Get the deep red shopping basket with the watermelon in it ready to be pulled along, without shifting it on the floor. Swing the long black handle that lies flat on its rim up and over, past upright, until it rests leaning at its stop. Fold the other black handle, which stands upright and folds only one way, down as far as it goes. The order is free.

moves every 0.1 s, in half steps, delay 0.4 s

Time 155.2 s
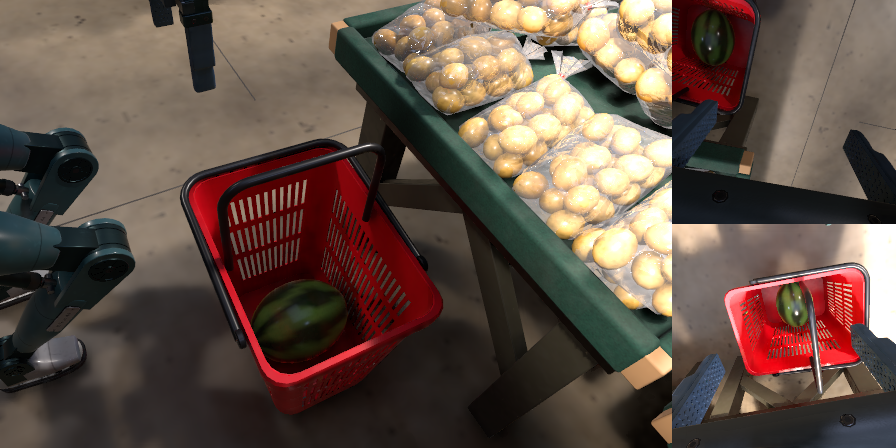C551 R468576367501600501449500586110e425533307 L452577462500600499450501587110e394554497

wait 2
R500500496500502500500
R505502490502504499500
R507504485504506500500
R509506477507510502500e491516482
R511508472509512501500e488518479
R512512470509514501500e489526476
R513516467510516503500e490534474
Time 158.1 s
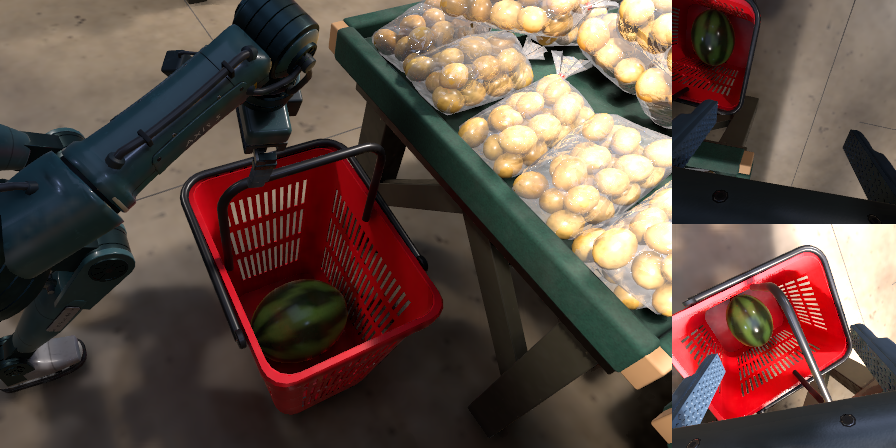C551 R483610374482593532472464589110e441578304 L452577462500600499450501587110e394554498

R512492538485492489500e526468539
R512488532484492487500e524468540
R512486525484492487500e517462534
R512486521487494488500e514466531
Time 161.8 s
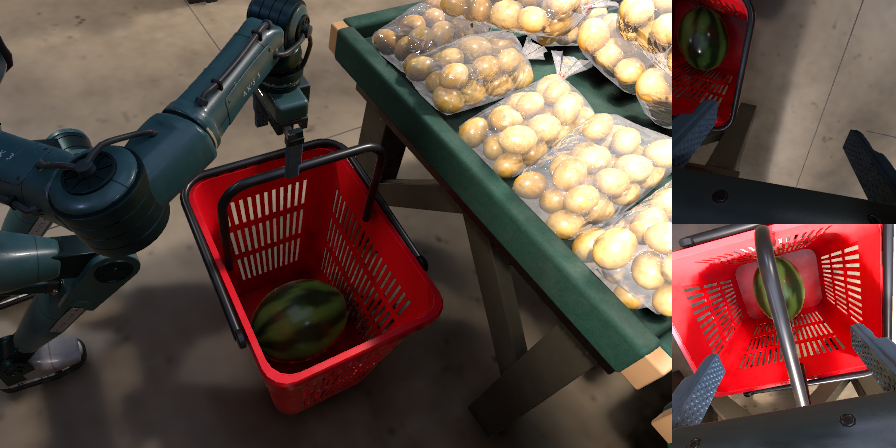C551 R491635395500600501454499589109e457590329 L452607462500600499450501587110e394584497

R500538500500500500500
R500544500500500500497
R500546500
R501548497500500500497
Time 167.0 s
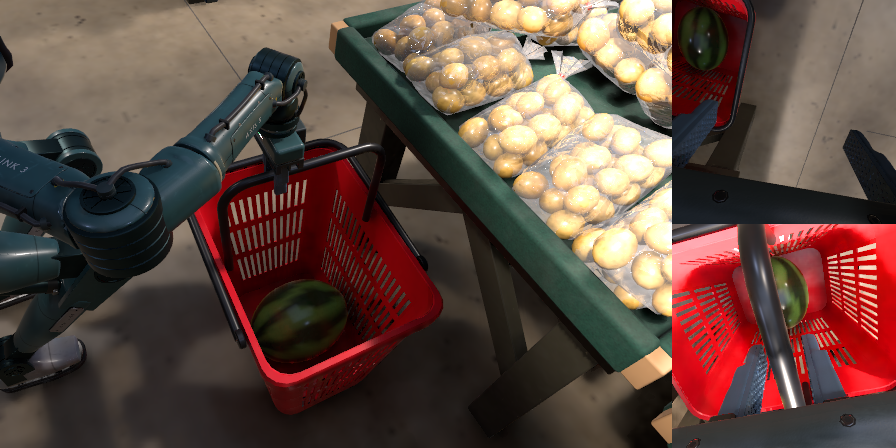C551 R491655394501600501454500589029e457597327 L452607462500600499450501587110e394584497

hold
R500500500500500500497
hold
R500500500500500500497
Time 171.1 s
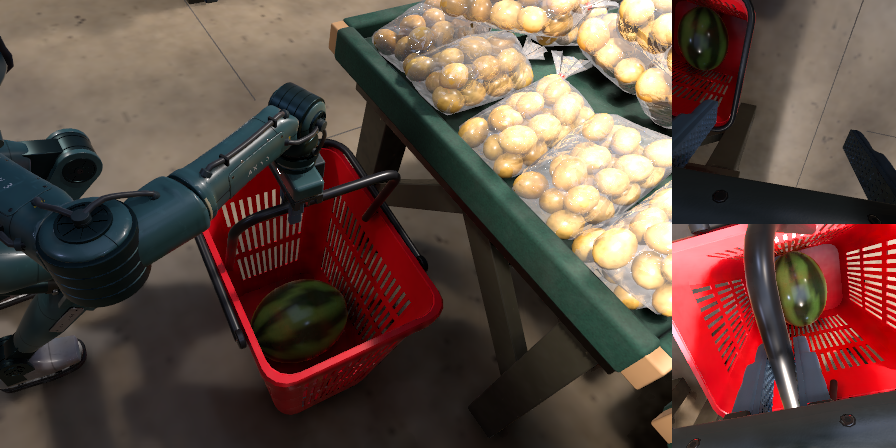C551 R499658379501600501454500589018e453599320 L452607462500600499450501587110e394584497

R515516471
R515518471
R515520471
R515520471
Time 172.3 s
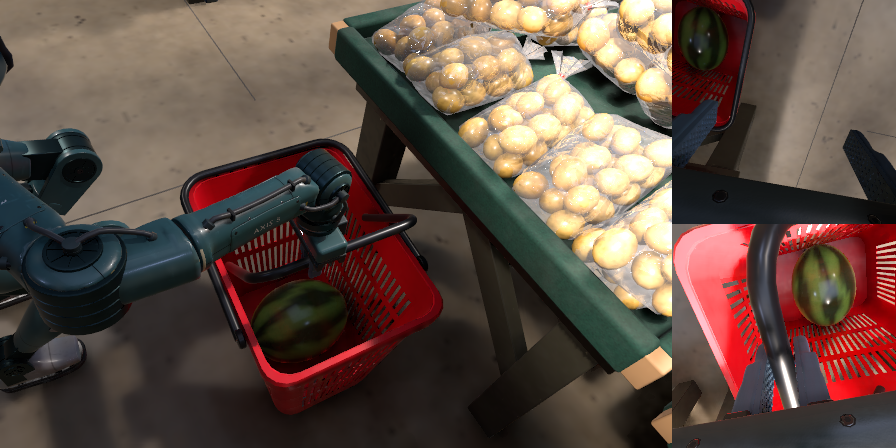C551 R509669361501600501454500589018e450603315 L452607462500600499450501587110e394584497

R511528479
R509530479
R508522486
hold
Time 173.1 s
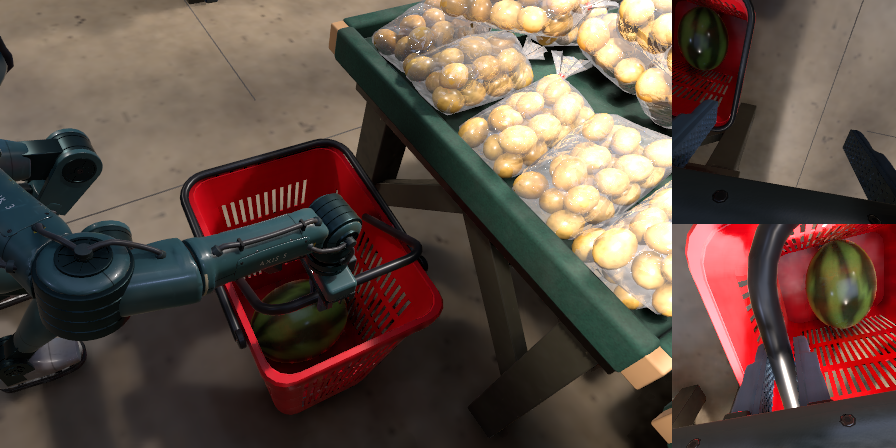C551 R513680352501600501454500589018e450607315 L452607462500600499450501587110e394584497

R502510495
R503510492
R504510494
R502510495
R502510495
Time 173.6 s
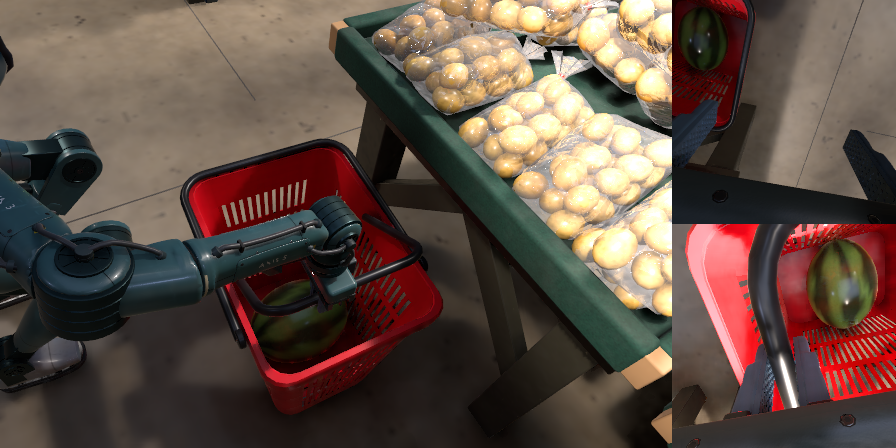C551 R513681352501600501454500589018e450607315 L452607462500600499450501587110e394584497

R502510495
R504510494
R502510495
R502510495
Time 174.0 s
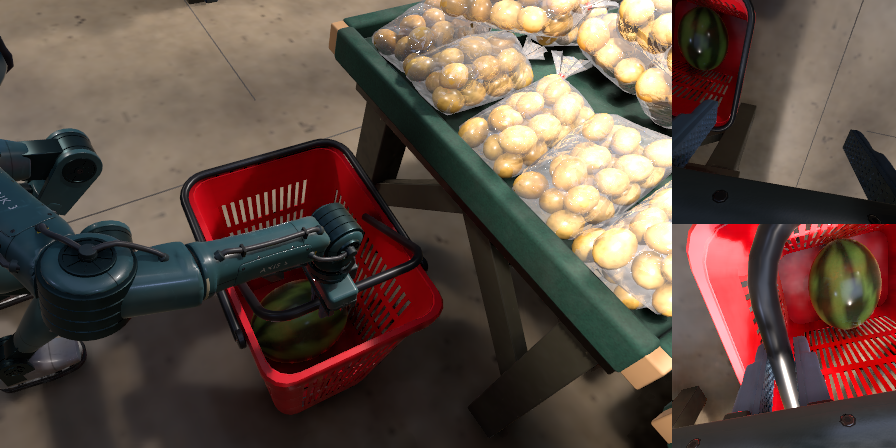C551 R514683351501600501454500589018e451607315 L452607462500600499450501587110e394584497

R502510495
R503512492
R503512492
R502510495
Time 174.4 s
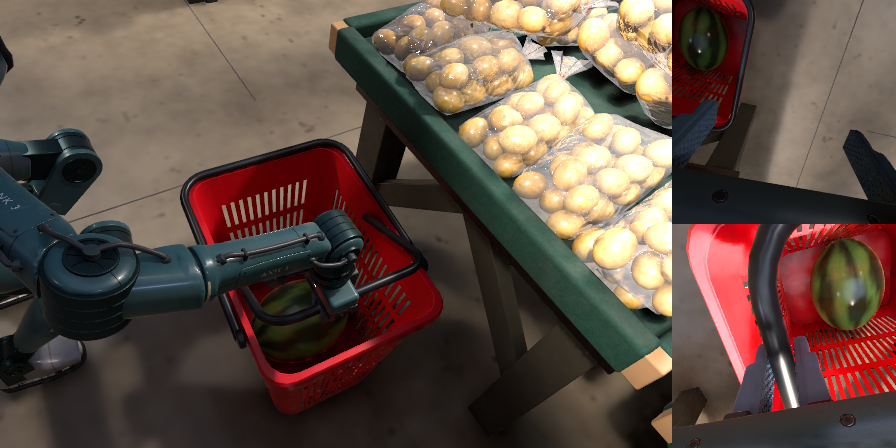C551 R515685350501600501454500589018e451608315 L452607462500600499450501587110e394584497

R502510495
R502510495
R502510495
R502510495
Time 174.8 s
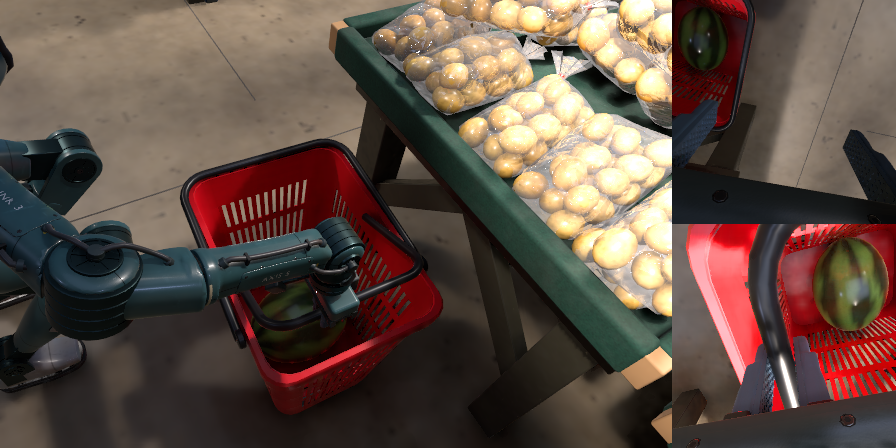C551 R515688348501600501454500589018e451609316 L452607462500600499450501587110e394584497

R502510495
R502510495
R502510495
R502512495
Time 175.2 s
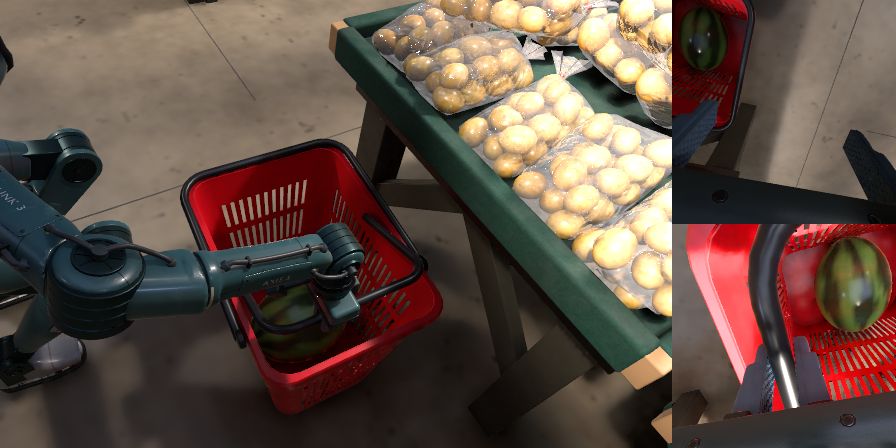C551 R516690347501600501454500589018e451610316 L452607462500600499450501587110e394584497

R502512495
R500500500500500500500
hold
hold
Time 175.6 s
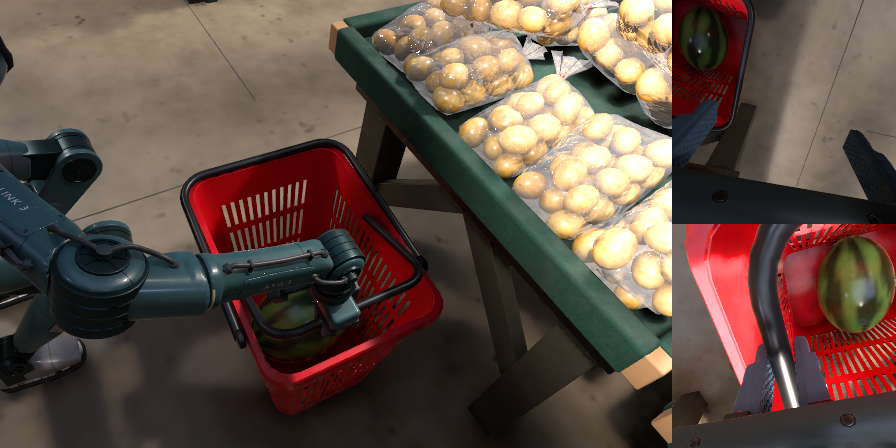C551 R516692347501600501454500589018e452611317 L452607462500600499450501587110e394584497

hold
hold
hold
R500502500
R501506497
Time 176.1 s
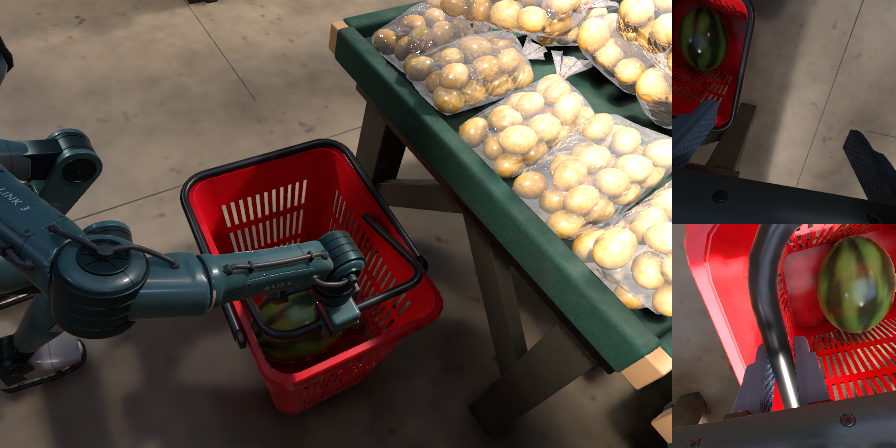C551 R516692347501600501454499589018e452611317 L452607462500600499450501587110e394584497

R501510497
R502514495
R500502500
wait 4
R500500500500500500524
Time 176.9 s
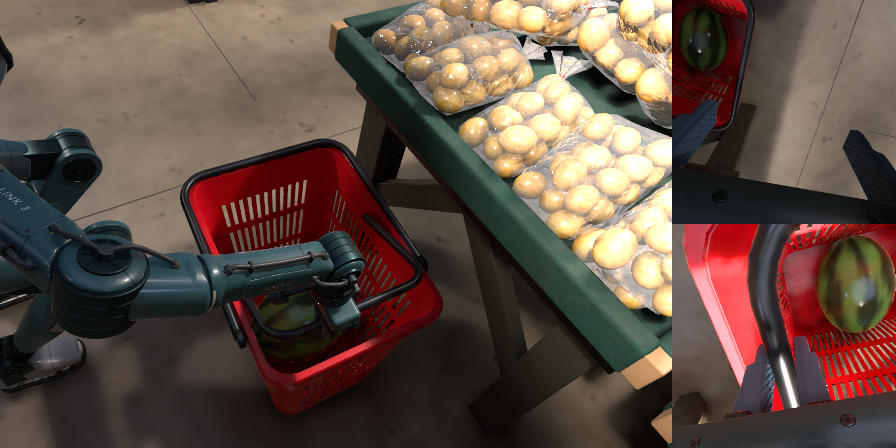C551 R516693347501600501454499589018e452611317 L452607462500600499450501587110e394584497

hold
hold
hold
hold
hold
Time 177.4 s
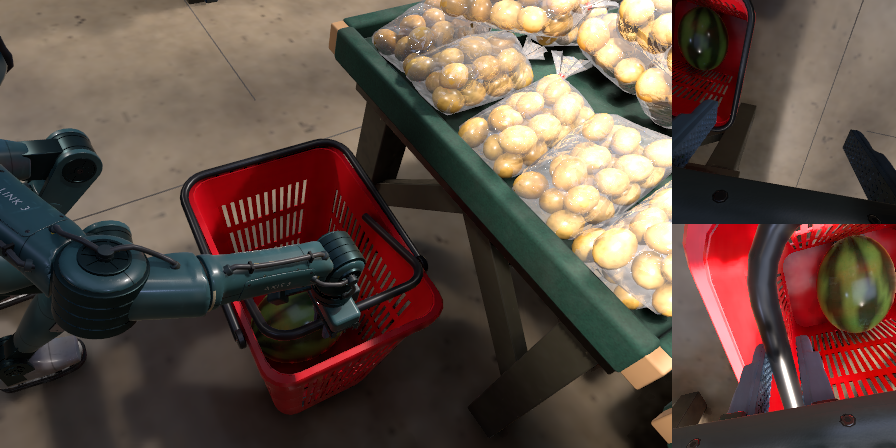C551 R516693347501600501454499589026e452611317 L452607462500600499450501587110e394584497

R500496500
R500484500
R500472500
R500458500
R500448500
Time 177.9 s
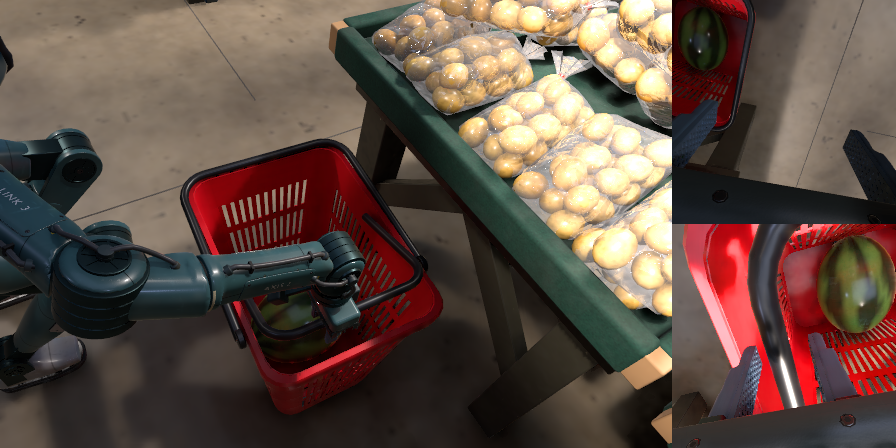C551 R516693347501600501454499589042e452611317 L452607462500600499450501587110e394584497

R500442500
R500450500
R500472500
hold
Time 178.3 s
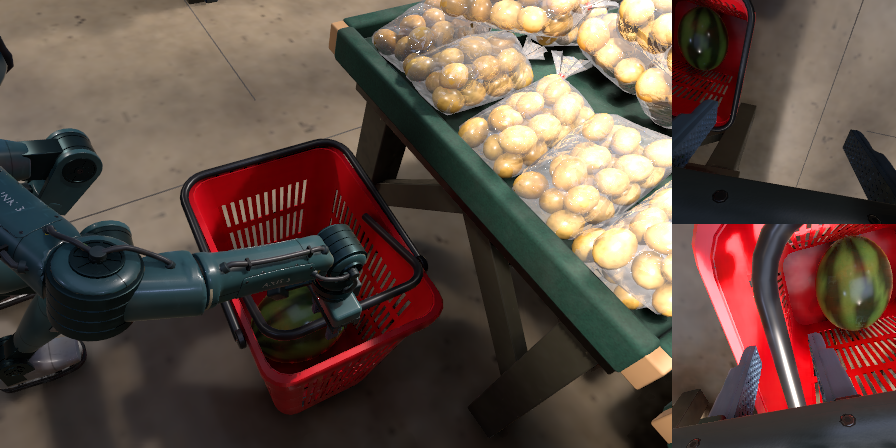C551 R516687347501600501454499589042e451609316 L452607462500600499450501587110e394584497

R500500500
hold
R499500503500500500504
R495496508 L497500503
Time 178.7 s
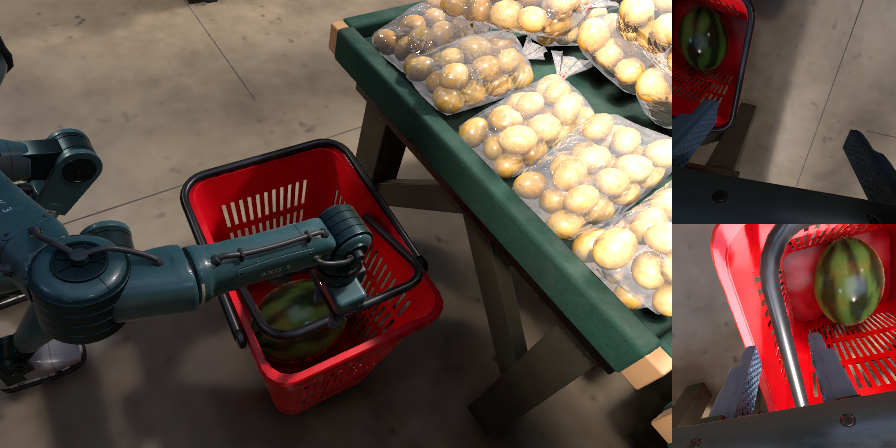C551 R516678347501600501454500589042e450607314 L452607462500600499450501587110e394584497

R490492514498500501500 L494500507e491492510
R488490519 L490500512e485488516
R486490525 L487500516e481488522
R485490529497500499500 L481500522e476486528
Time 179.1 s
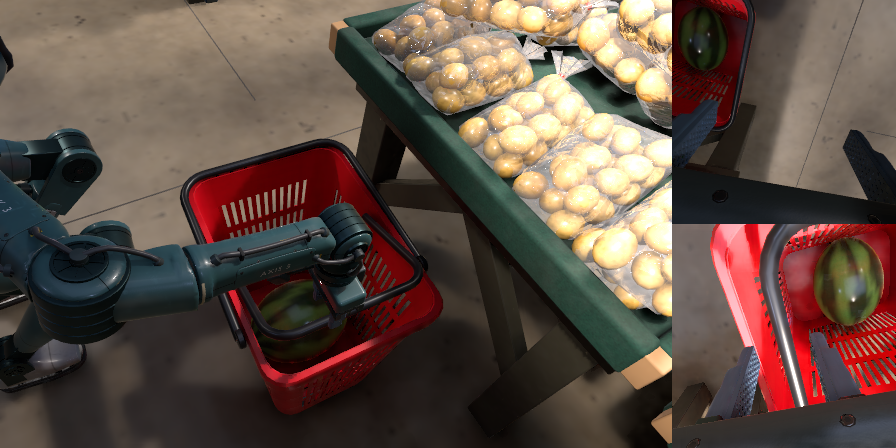C551 R516677347501600501454500589046e450607314 L452607462500600499450501587110e394584497

R480490533495500498500 L477498524e473482530
R477492541495498498500 L474498527e467482532
R476492543495500498500 L473500530e463482533
R474492549495500498500 L469500535e460480535
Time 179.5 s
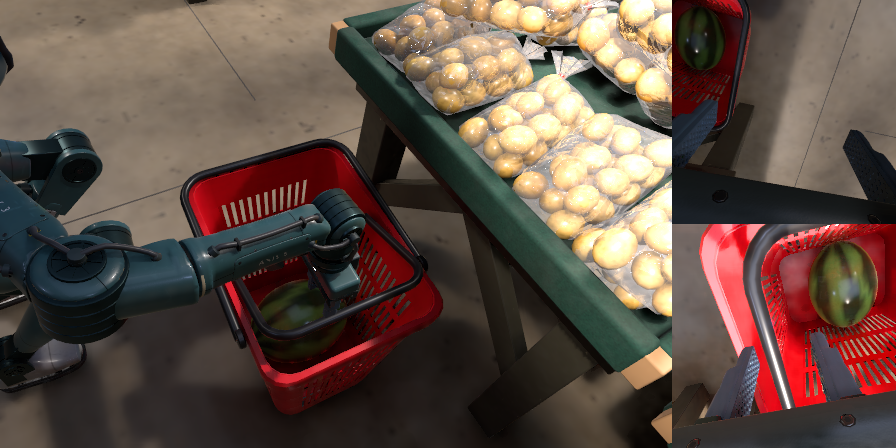C551 R513675351501600500454500589046e450607314 L450607465500600499450501587110e392582500

R471492554495500498500 L467500536e457478533
R469492559495500498500 L466498539e456478532
R466494562494500496500 L466498539e454480530
R464496567494500496500e520490531 L464500539e453480529
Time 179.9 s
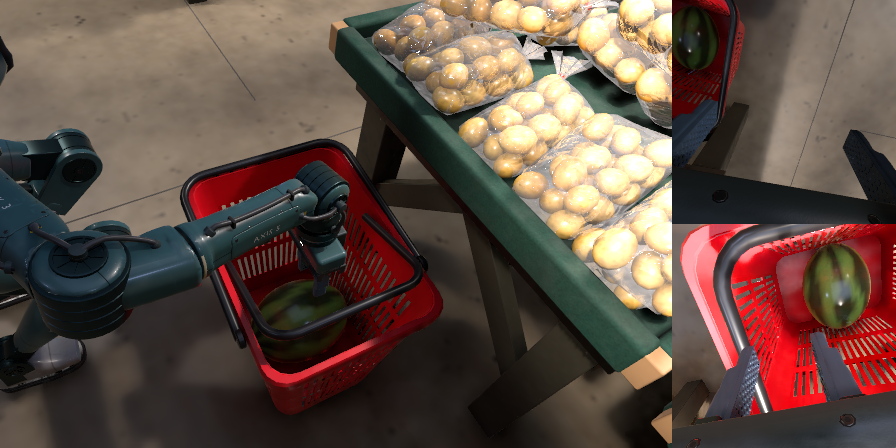C551 R509674360503600496454505589046e450606315 L444607471501600499450501587110e385579507

R461498571492500497500 L466500539e452484527
R460500575492500497500 L466500539e457492527
R458502576493500498500 L466500539
R459504578493500498500 L465500537
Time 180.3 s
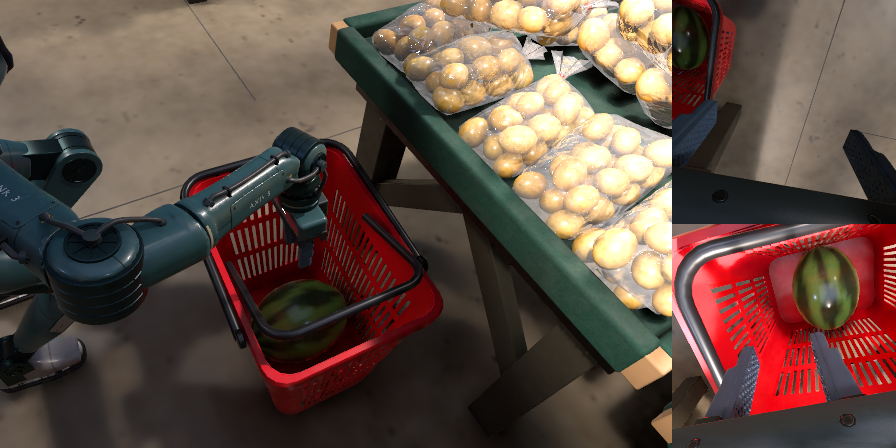C551 R502672372505600492454510588046e453605318 L437607479501600499450501587110e376574514

R460504580492500497500 L467500536
R458504580492500497500 L470500533e461496517
R458506580494500496500 L473500531e461484510
R457510578494500496500 L476498528
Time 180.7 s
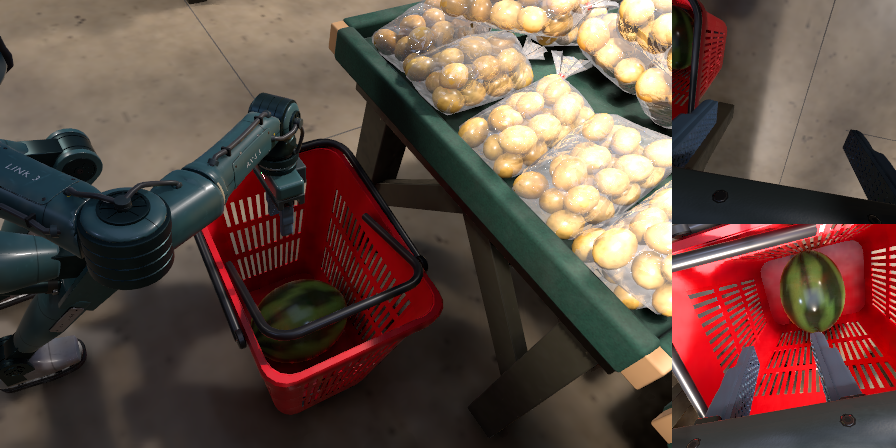C551 R493672388507599486455516588046e458603327 L430607487501600499450501587110e367572520

R458512576492500497500 L478500526
R459512573492500497500e512504583 L482502520
R463512572494498496500e507502581 L486500514
R466514569494498496500e501506581 L491500510
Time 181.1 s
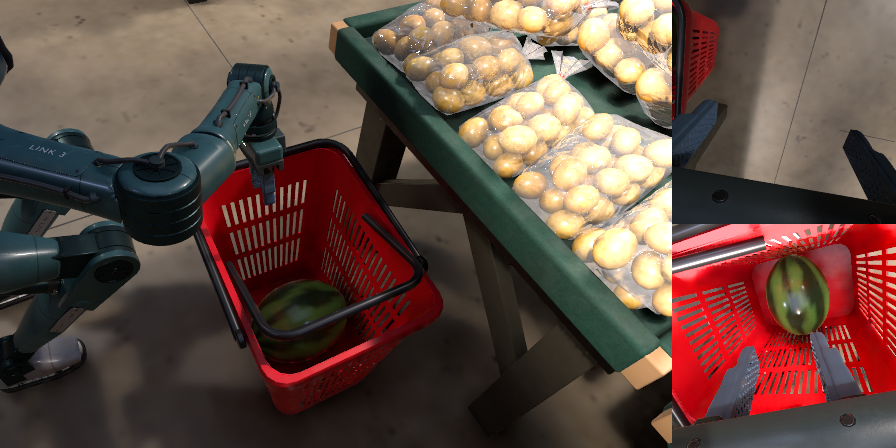C551 R485673405511598481455522587046e463604342 L423607494501600499450501587110e358572524

R467516564495500498500e498508578
R467516560495500498500e494512573 L499500503
R469516554495500498500
R472516551495500498500
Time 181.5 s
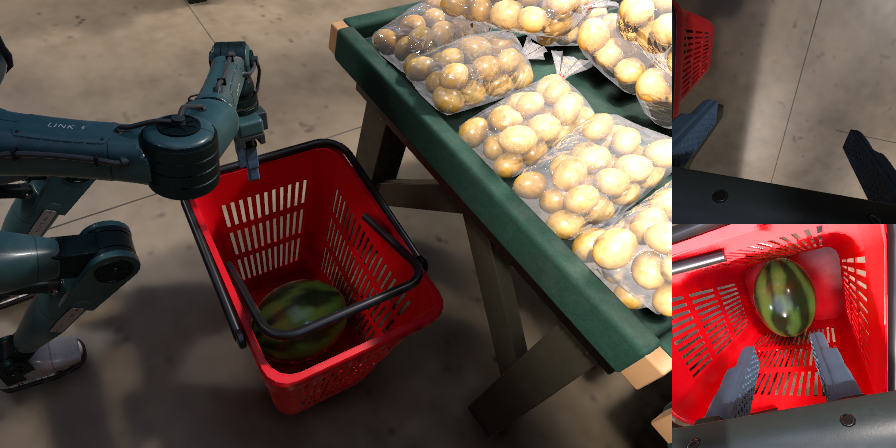C551 R476676420514596476455528585046e465605359 L420607497500600499450501587110e354573526

R477516545495500498500
R478518538497500497500
R480518533497500497500
R484516530
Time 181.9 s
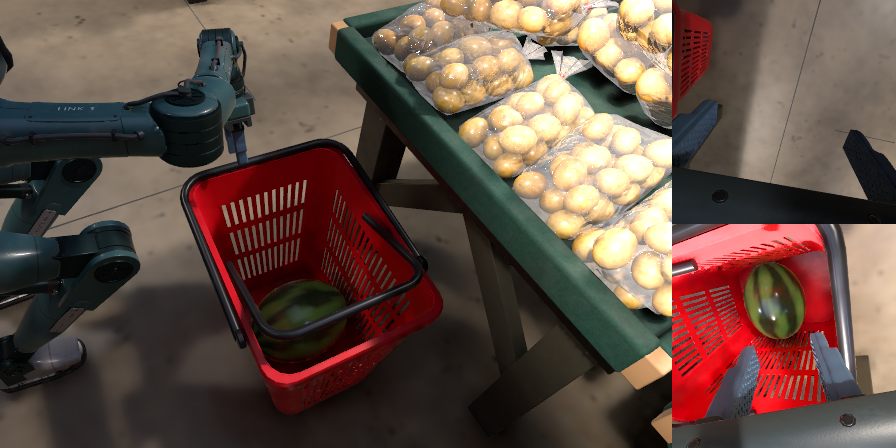C551 R470679432515595471456533584046e464607374 L420607498500600499450501587110e353573526

R486516525497500499500
R489516521
R491514516
hold
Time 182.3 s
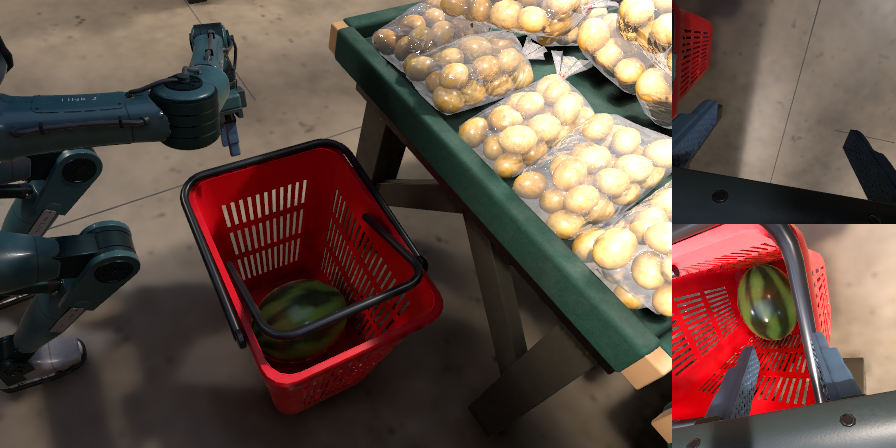C551 R465683440517593468457536583046e461611385 L420607498500600499450501587110e353573526

R499502503
hold
hold
R501506497500498500500
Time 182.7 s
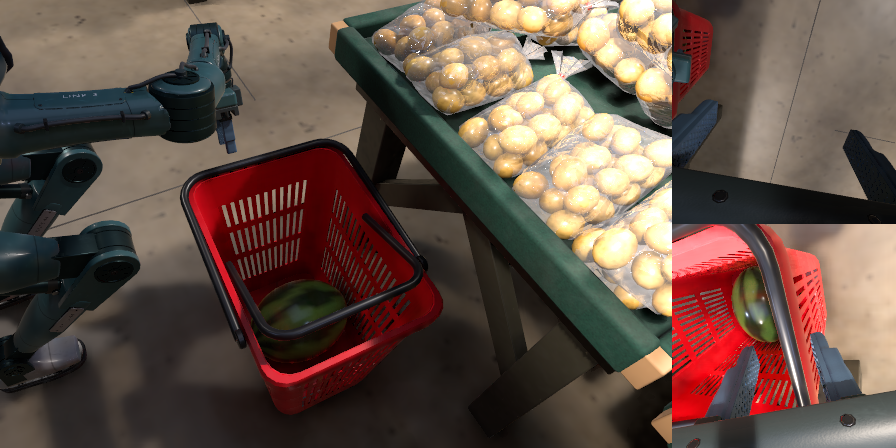C551 R463686444517593467457537582046e459613390 L420607498500600499450501587110e353573526

R502512495500498500496
R503520492
R505524490
R506530487e502508493
R508534486499500498496
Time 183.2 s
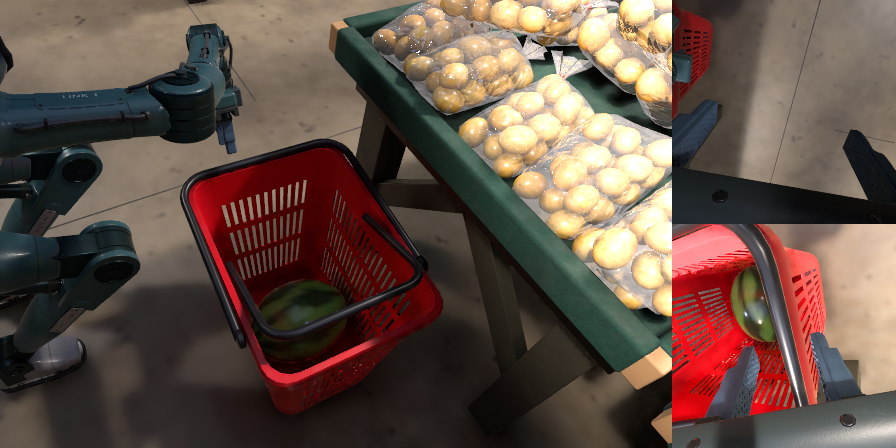C551 R463687444517593468456537582045e459613391 L420607498500600499450501587110e353573526

R508532488
R507530489
R505522492
R504514494
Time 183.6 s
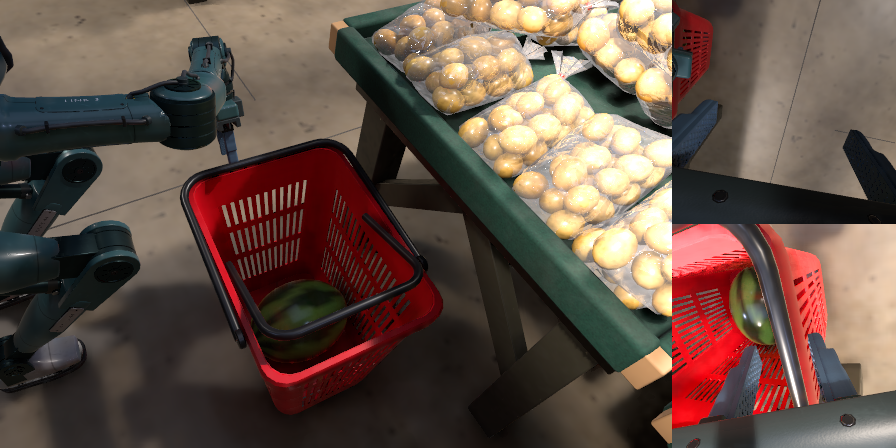C551 R464692442518593468456537582038e459615389 L420607498500600499450501587110e353573526

R503508497
R501502497500500500497
R500500500
R500498500500500500496
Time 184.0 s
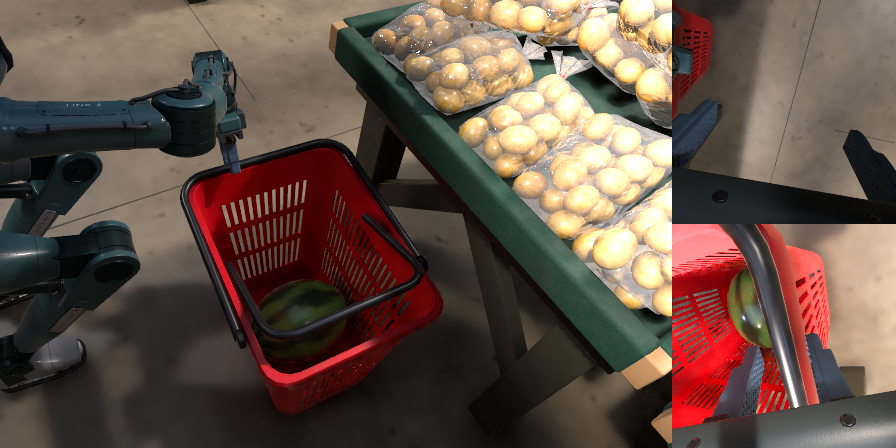C551 R465698440518593467457537582038e459618389 L420607498500600499450501587110e353573526

R500500500500500500496
R500500500
R500500500500500500496
hold
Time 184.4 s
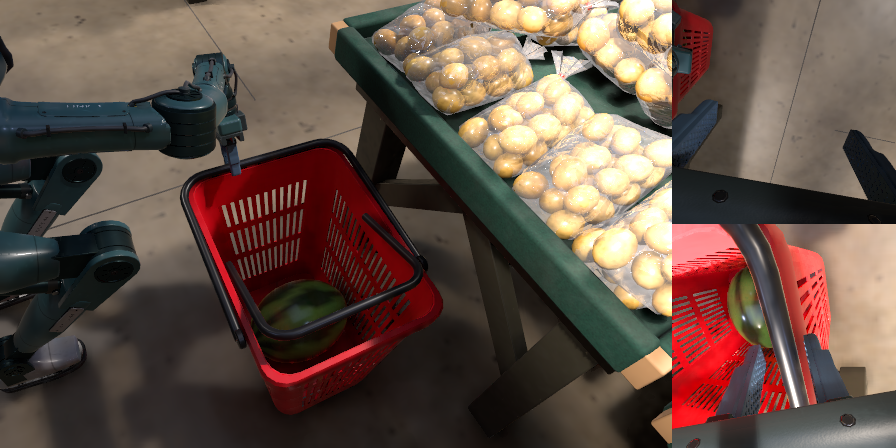C551 R466698439518593467457537582033e459619388 L420607498500600499450501587110e353573526

R500500500500500500496
hold
R500500500500500500496
hold
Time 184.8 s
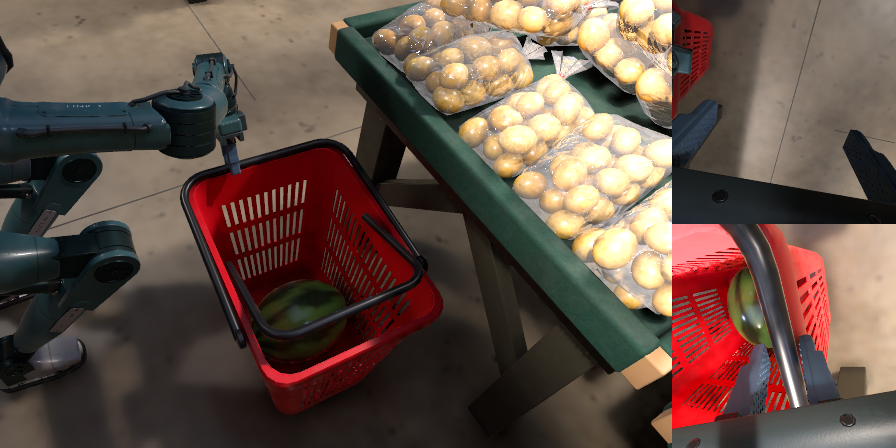C551 R466698439518593467457537582027e459619388 L420607498500600499450501587110e353573526

R501500497500500500496
hold
R501500497
hold
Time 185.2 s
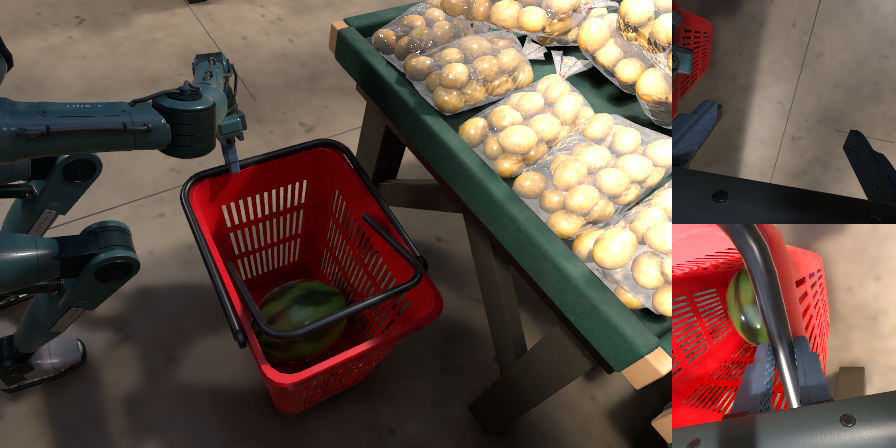C551 R465698439518593468457537582019e459619388 L420607498500600499450501587110e353573526

R501500497500500500496
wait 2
R501494497
R500482496503500501500
R502472495
R502470495503500501500
R502470495503500501500
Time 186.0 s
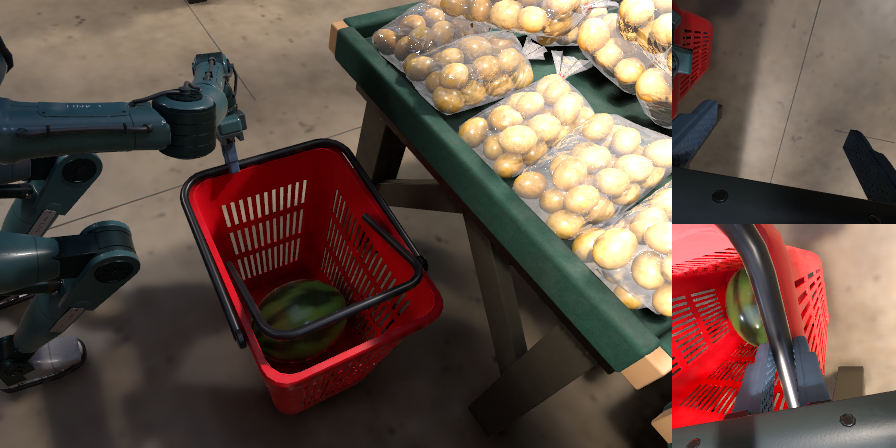C551 R465698440518593468456537582018e459619388 L420607498500600499450501587110e353573526

R502470495503500503500
R502470495503500503500
R502470495
R502470493503500501500
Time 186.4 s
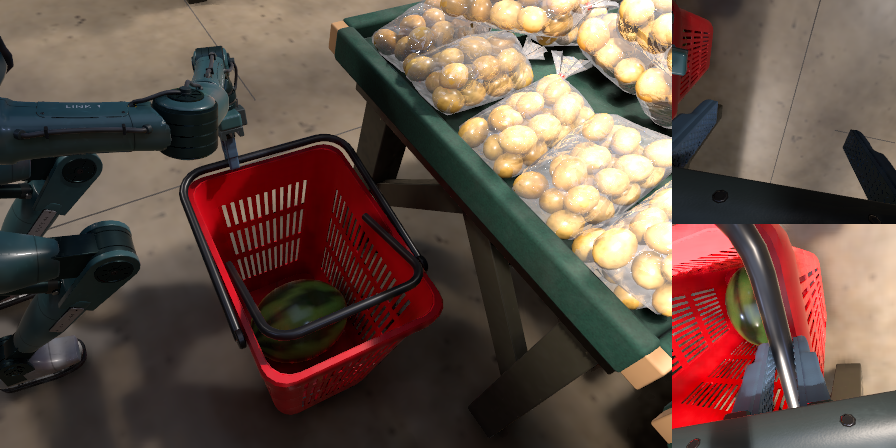C551 R466693439517594470456534583018e460616385 L420607498500600499450501587110e353573526

R503470492503500501500
R503470492503500503500
R503472492503500503500
R503472492503500501500
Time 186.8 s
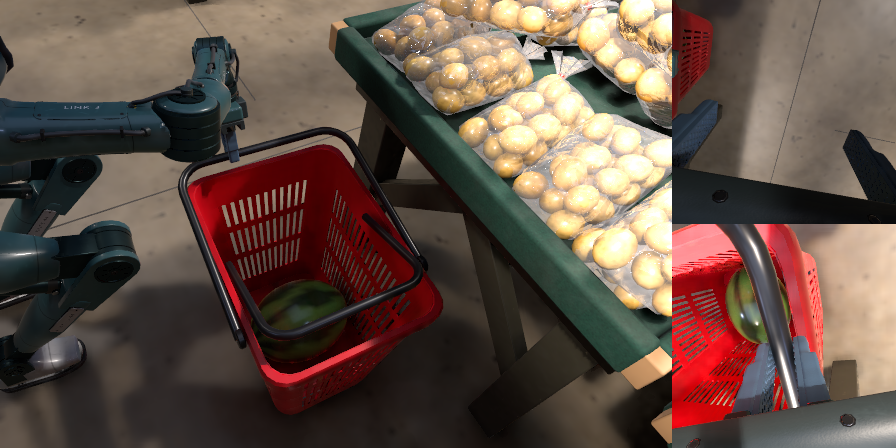C551 R466687439515595473456531584018e462613382 L420607498500600499450501587110e353573526

R503472492503500501500
R503472492503500501500
R503470492503500503500
R505470492503500503500
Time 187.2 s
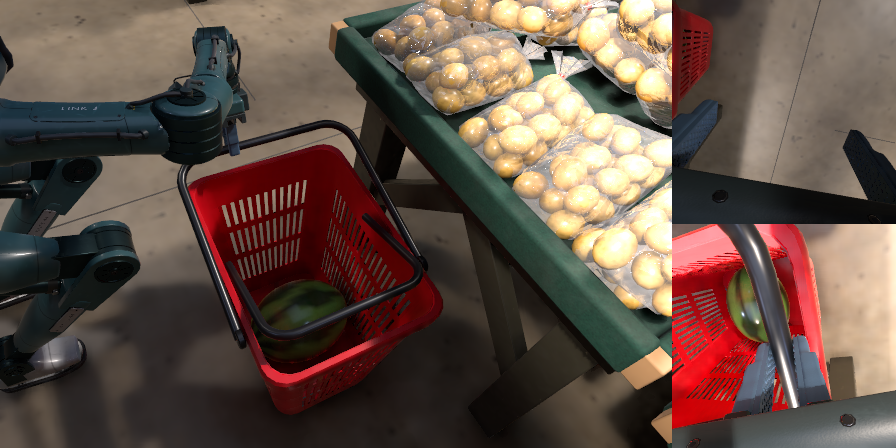C551 R467681437513596476455527585018e463610378 L420607498500600499450501587110e353573526

R505472492503500501500
R505472490503500501500
R505472490504500500500
R505472490504500500500
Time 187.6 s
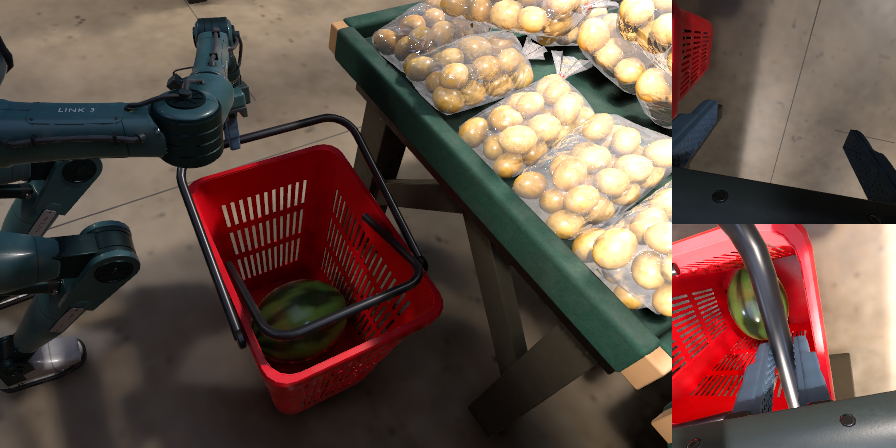C551 R467675436512597479455524586018e464608374 L420607498500600499450501587110e353573526

R505474490503500501500
R505472490503500503500
R505472490503500503500
R505472490503500501500
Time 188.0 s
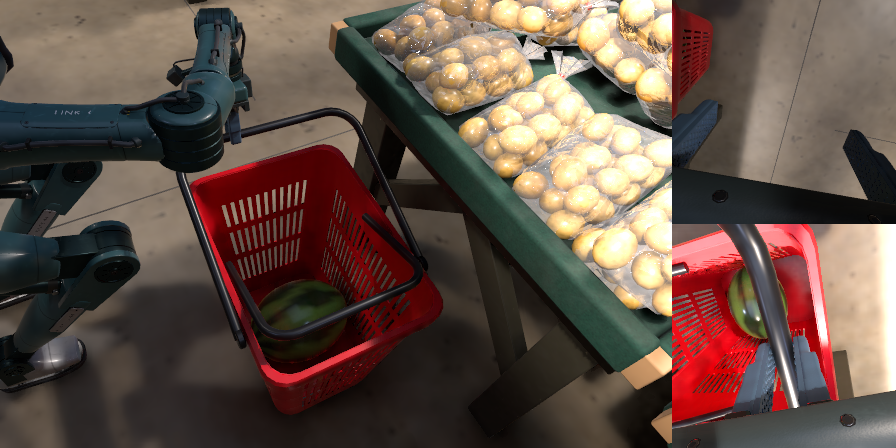C551 R468669434510598482454521587018e465605370 L420607498500600499450501587110e353573526

R505474490503500501500
R507472489505500502500
R506472487
R505478490503500501500
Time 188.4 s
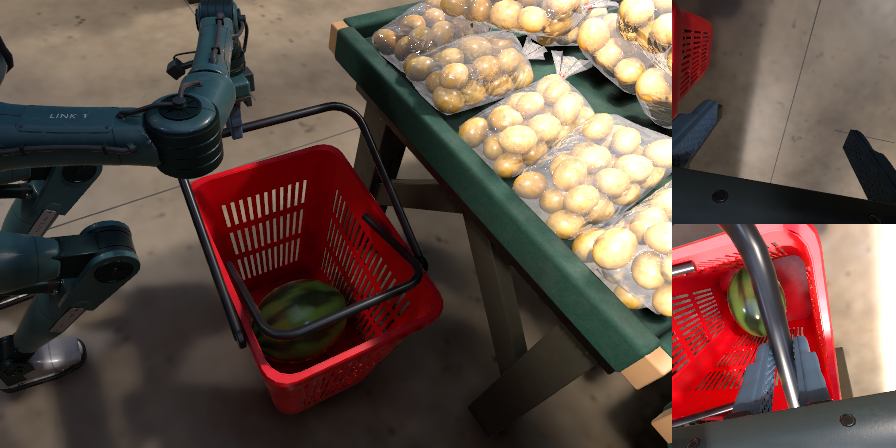C551 R469664432509599485454517587018e465603366 L420607498500600499450501587110e353573526

hold
hold
hold
R501492497
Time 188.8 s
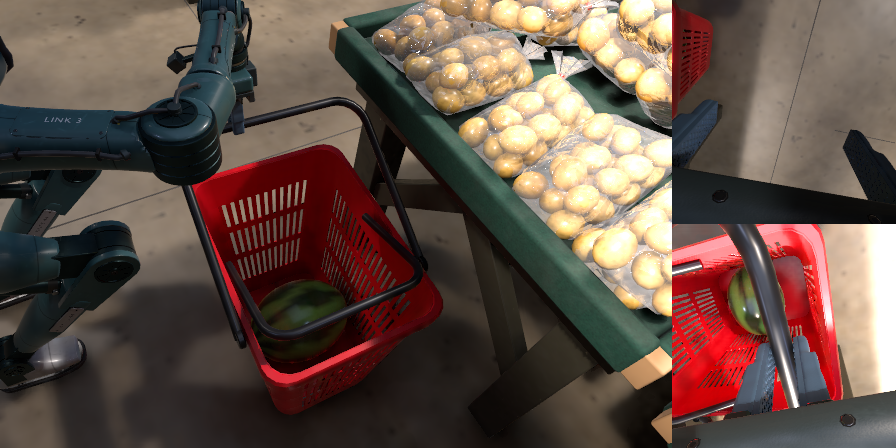C551 R471658430507599488454514588018e465601362 L420607498500600499450501587110e353573526

R505480490
R509470484
R508468482
R510470481
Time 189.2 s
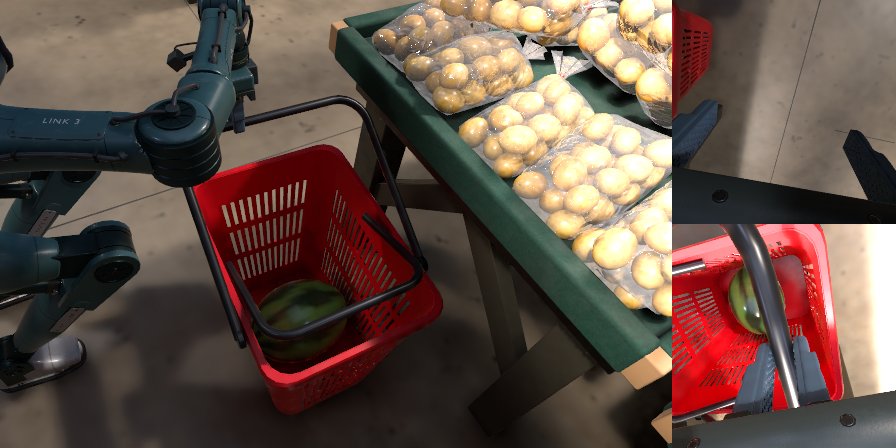C551 R471657429507599489454513588018e465601361 L420607498500600499450501587110e353573526

R509470479
R511472479
R511472479
R516466475
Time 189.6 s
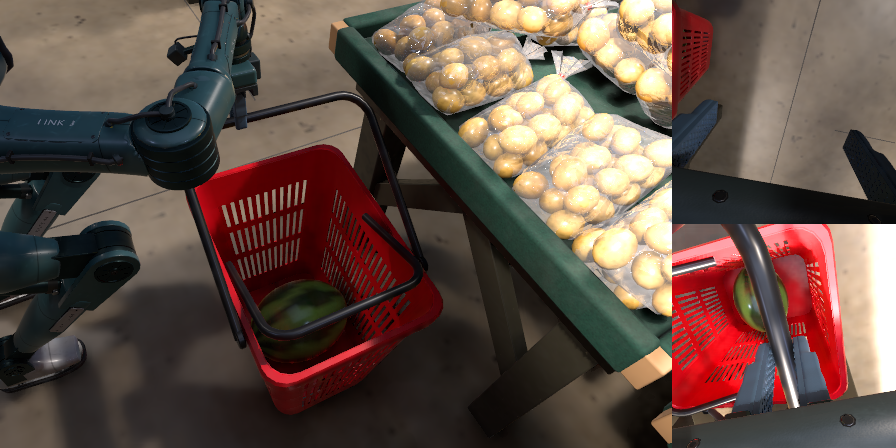C551 R472651426507599489454513588018e465599358 L420607498500600499450501587110e353573526

R516470475
R518470474
R518472474498502494500
R515474473498504494500
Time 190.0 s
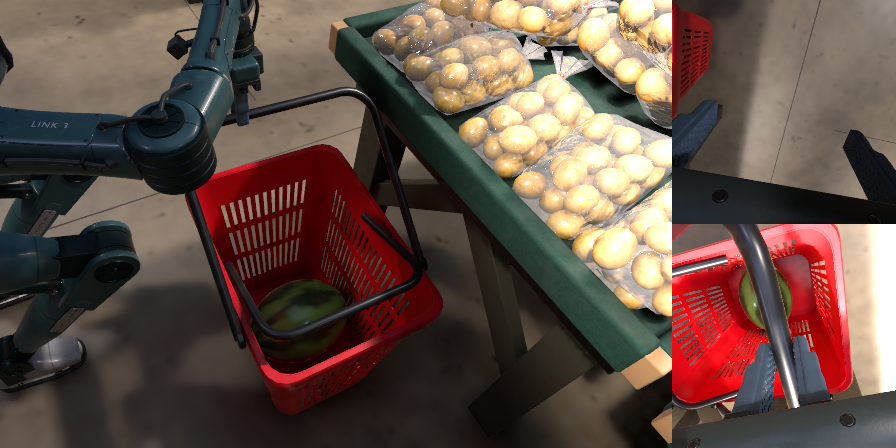C551 R474645422506599489453512588018e465597354 L420607498500600499450501587110e353573526

R514476475
R513476473
R513478473
R513480473
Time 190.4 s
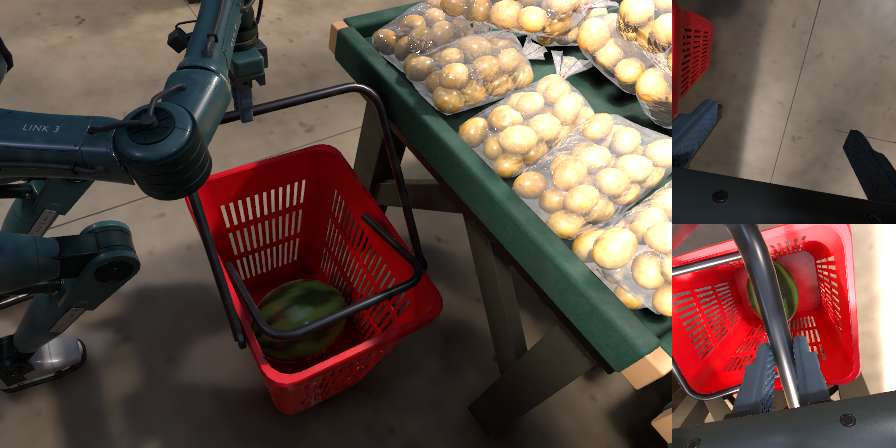C551 R476639417508599489454513588018e464595350 L419607498500600499450501587110e353573526

R513480473
R513480472
R513480472
R513480472
